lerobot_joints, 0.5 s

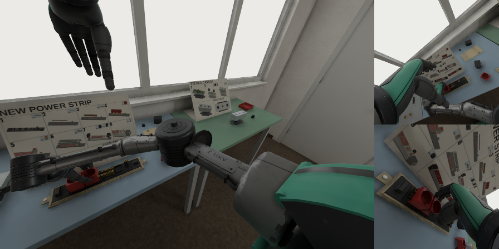R joints 89 -2 -97 68 41 -88 73, 577 60 57, 2 -34 -94, 100 -4 3, 38, tips 16 20 124, 24 72 125, 6 73 125, -10 43 56, -22 41 51. L joints 113 3 -60 81 61 -112 66, 491 -74 425, 0 0 -100, -100 0 0, 96, tips 15 12 123, 21 -106 124, 4 -106 125, -13 -107 122, -28 -104 102. Torso joints 219. Base. Camera 144 -53 508, 66 -51 -55, -57 -82 9
{"right_j1.pos": 89.0, "right_j2.pos": -2.2, "right_j3.pos": -97.4, "right_j4.pos": 68.4, "right_j5.pos": 40.6, "right_j6.pos": -87.9, "right_j7.pos": 72.6, "right_grip.pos": 39, "right_thumb_x.pos": 15.6, "right_thumb_y.pos": 19.7, "right_thumb_z.pos": 124.1, "right_index_x.pos": 23.7, "right_index_y.pos": 72.1, "right_index_z.pos": 125.5, "right_middle_x.pos": 5.8, "right_middle_y.pos": 72.6, "right_middle_z.pos": 125.0, "right_ring_x.pos": -10.3, "right_ring_y.pos": 42.7, "right_ring_z.pos": 55.7, "right_little_x.pos": -21.8, "right_little_y.pos": 41.4, "right_little_z.pos": 50.5, "left_j1.pos": 112.8, "left_j2.pos": 3.4, "left_j3.pos": -59.7, "left_j4.pos": 81.4, "left_j5.pos": 60.8, "left_j6.pos": -112.5, "left_j7.pos": 65.9, "left_grip.pos": 100, "left_thumb_x.pos": 15.1, "left_thumb_y.pos": 12.0, "left_thumb_z.pos": 123.1, "left_index_x.pos": 21.1, "left_index_y.pos": -105.7, "left_index_z.pos": 124.2, "left_middle_x.pos": 4.0, "left_middle_y.pos": -106.2, "left_middle_z.pos": 125.3, "left_ring_x.pos": -12.5, "left_ring_y.pos": -106.9, "left_ring_z.pos": 121.6, "left_little_x.pos": -28.1, "left_little_y.pos": -104.4, "left_little_z.pos": 102.2, "t1.pos": 219.2, "forward.pos": 0.0, "left.pos": 0.0, "turn_left.pos": 0.0}

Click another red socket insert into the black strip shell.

{"right_j1.pos": 85.2, "right_j2.pos": -2.4, "right_j3.pos": -94.6, "right_j4.pos": 67.0, "right_j5.pos": 36.1, "right_j6.pos": -88.0, "right_j7.pos": 71.0, "right_grip.pos": 24, "right_thumb_x.pos": 17.1, "right_thumb_y.pos": 40.0, "right_thumb_z.pos": 119.2, "right_index_x.pos": 22.6, "right_index_y.pos": 60.4, "right_index_z.pos": 123.0, "right_middle_x.pos": 6.1, "right_middle_y.pos": 63.6, "right_middle_z.pos": 122.6, "right_ring_x.pos": -10.7, "right_ring_y.pos": 42.2, "right_ring_z.pos": 56.0, "right_little_x.pos": -21.3, "right_little_y.pos": 41.0, "right_little_z.pos": 51.5, "left_j1.pos": 112.6, "left_j2.pos": 3.4, "left_j3.pos": -59.8, "left_j4.pos": 81.2, "left_j5.pos": 60.7, "left_j6.pos": -112.2, "left_j7.pos": 65.7, "left_grip.pos": 100, "left_thumb_x.pos": 15.1, "left_thumb_y.pos": 12.0, "left_thumb_z.pos": 123.1, "left_index_x.pos": 21.1, "left_index_y.pos": -105.7, "left_index_z.pos": 124.2, "left_middle_x.pos": 4.0, "left_middle_y.pos": -106.2, "left_middle_z.pos": 125.3, "left_ring_x.pos": -12.5, "left_ring_y.pos": -106.9, "left_ring_z.pos": 121.6, "left_little_x.pos": -28.1, "left_little_y.pos": -104.4, "left_little_z.pos": 102.2, "t1.pos": 219.7, "forward.pos": -0.2, "left.pos": -0.1, "turn_left.pos": 0.0}
